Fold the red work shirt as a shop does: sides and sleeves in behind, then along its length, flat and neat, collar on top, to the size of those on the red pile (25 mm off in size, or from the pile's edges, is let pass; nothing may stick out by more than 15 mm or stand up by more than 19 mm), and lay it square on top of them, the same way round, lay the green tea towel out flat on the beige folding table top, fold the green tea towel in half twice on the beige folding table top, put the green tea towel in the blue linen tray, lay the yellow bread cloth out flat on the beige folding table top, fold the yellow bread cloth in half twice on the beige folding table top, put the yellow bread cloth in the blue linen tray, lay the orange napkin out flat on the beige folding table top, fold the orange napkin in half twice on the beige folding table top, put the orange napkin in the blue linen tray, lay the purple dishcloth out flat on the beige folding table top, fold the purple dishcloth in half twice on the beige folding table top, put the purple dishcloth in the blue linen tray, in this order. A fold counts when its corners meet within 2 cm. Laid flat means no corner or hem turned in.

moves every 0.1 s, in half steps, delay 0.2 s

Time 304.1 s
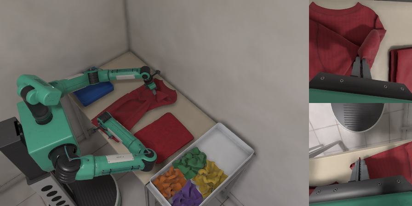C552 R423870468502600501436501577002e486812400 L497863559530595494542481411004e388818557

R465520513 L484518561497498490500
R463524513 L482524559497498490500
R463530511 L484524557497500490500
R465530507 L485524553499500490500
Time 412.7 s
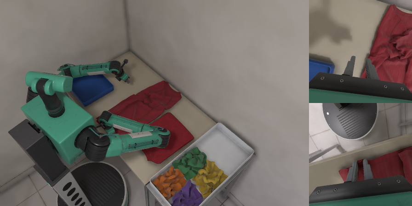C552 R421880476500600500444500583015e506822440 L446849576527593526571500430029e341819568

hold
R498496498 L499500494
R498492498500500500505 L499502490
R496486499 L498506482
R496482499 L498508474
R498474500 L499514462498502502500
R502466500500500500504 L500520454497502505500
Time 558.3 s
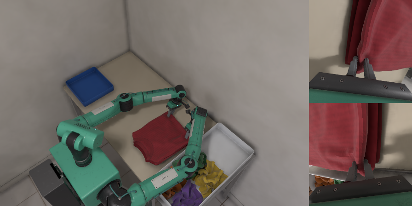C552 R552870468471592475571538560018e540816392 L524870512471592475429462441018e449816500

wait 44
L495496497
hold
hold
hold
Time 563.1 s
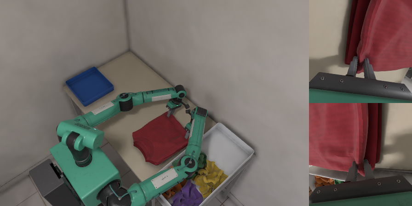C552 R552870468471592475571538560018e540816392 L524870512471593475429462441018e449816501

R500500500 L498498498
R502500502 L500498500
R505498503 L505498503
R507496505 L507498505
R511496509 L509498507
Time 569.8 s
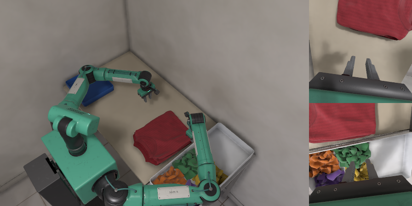C552 R555831442507600505576491564030e556783346 L485832516506600505424508436030e391787532

R411536472505500495500 L464532430503500495500
R412536474503500495505 L466534430503500495500
R414534475503500495500 L469534434503500495500
R418534479505500495497 L471534435505500495500
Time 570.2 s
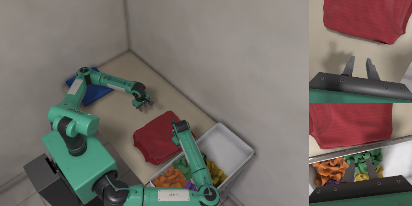C552 R536839437511599509576486564034e555788342 L478839502510599509424514436032e387791532

R425534480505500495500 L474532439505500493500e503518495
R431536481505500495500 L474534441505500493500
R437534484505500493500 L476534445505500493500
R444534485505500493500 L479536448503500495500
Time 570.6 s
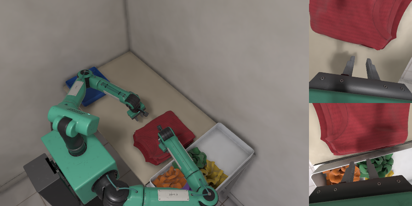C552 R519847432514598513575481563032e554794343 L472846488514598513425519437032e386796532

R452532488503500495500 L484534460503500495500
R460532491503500495500 L485534466503500495500
R471532494 L488532473
R481532495e495516507 L491532481
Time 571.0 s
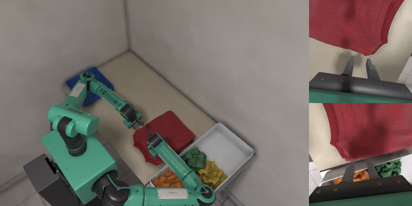C552 R508854429519597516574475562032e553800346 L468854478518597516426524437032e387801530

R490528497 L496528488
R496524499 L499522496
R498516498 L498514500
R498508498 L498508500
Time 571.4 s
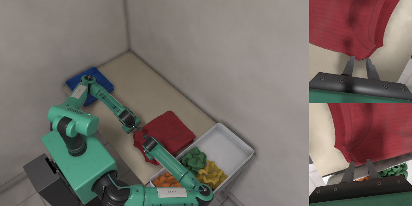C552 R503861429520597517574474562032e552804348 L466861474520597517426526437032e388806529

L498504498
hold
R500498498
hold
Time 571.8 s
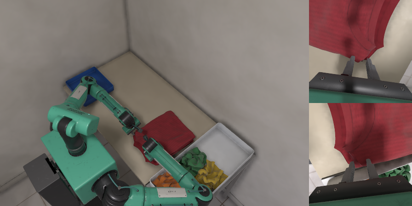C552 R503863429520597517574474562032e551805348 L466863474519597517426526437032e388807528

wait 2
R498502498 L500500498
R498504498 L500504498
R498510498 L500510498
R498514498 L498514498
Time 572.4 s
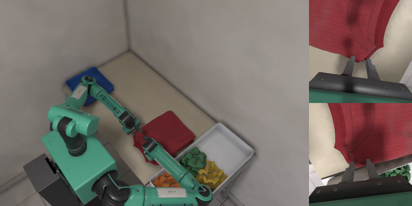C552 R503863429520597517574474562032e551805348 L466864474519597517426526437032e388807528

R498518498 L498516498
R498518498 L500516498
R498518498 L500516498
R498516498 L498514498
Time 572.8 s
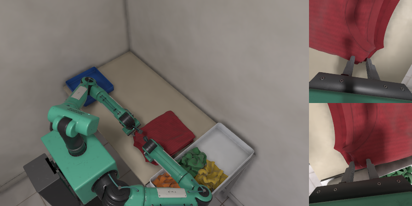C552 R503867429520597517574474562032e551807348 L466867474519597517426526437032e387809528

R498512498 L498510498
R498506498 L498506498
R500502498
hold
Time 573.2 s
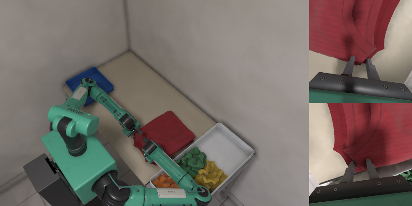C552 R503870429520597517574474562032e550809348 L466870474519597517426526437032e387810527

hold
hold
R495500497500500500493 L498500498502500500494
R495500495500500500490 L495500497502500500490
R495500495500500500493 L495500495500500500493
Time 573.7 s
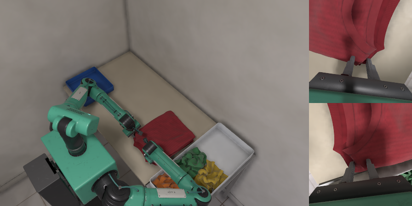C552 R503871429520597517574474562032e550809348 L466870474519597517426526437030e387810527

R495500495500500500490 L495498495500500500490
R493500495 L495500495
R493500495500500500496 L493500495500500500496
R493500495 L493500495
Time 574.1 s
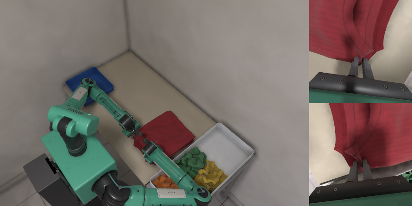C552 R502871428520597517574474562013e550809347 L466870474520597517426526438012e387811527

R493500495500500500495 L493498495500500500495
R493500495 L495498495
R493502495 L495500495
R495502495500500500500
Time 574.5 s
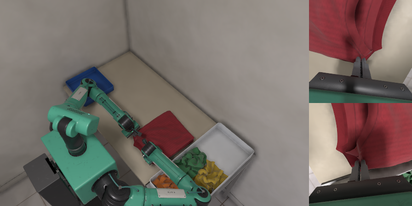C552 R501871427520596517574474562004e550810347 L465870473520597517426526438002e387811527

hold
L498498498
hold
hold
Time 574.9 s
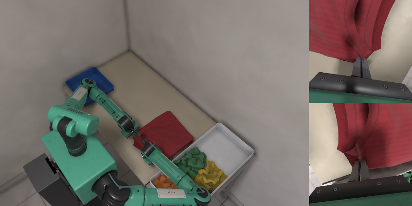C552 R500871427520596517574473562004e550810347 L464871472520597517426526438002e387811527

R500498498500500500500 L498498498500500498500
R500496498502500498500 L498496498502500498500
R497494496503500495500 L497492496505500495500
R497490496507500493500 L497488496507500493500
R497486496509500491500 L497486496507500491500e501494504
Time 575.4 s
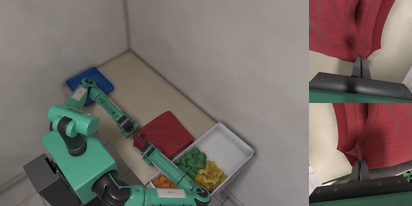C552 R500870427522596519573471562004e550810347 L464870472522596519427529438002e386811527

R497482496509500489500 L497484496509500489500
R495484497509500489500 L495486497511500488500
R495486497510500486500 L494490497511500488500
R493492495512500486500 L494492497512500486500
